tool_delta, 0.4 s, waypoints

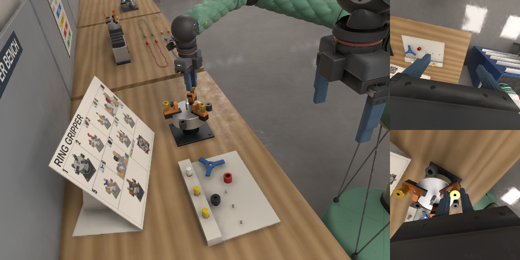R -66 533 963, 0 100 0, 50 0 86, 24. L 216 311 419, 0 100 0, 24 0 -97, 110. Camera 686, -6 61 79, 99 10 0

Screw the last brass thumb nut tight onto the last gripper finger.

R500500500500500604476 L500500500500500500500
